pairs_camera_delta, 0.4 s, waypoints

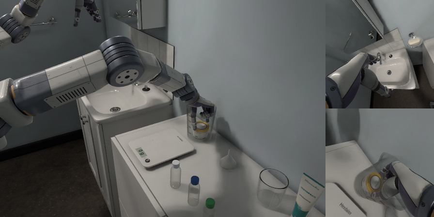R 160 60 1025, 14 92 35, 72 -34 60, 45, tips 16 6 125, 15 87 127, 6 43 74, -10 41 66, -21 39 59. L -313 -363 1034, 0 87 49, -61 39 -69, 96, tips 15 12 123, 21 -106 124, 4 -106 125, -13 -107 122, -28 -104 102. Camera 629, 0 -87 -49

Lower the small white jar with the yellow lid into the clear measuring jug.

R: position x=+0 y=-5 z=-3 grip=-12 thumb thumb_x=+0 thumb_y=+11 thumb_z=-1 index index_x=+0 index_y=-9 index_z=-1 middle middle_x=+0 middle_y=+0 middle_z=-2 ring ring_x=+0 ring_y=+0 ring_z=-2 little little_x=+1 little_y=+0 little_z=+0 | L: position x=+0 y=+0 z=+0 rotation rx=+0.0 ry=-0.1 rz=+0.0
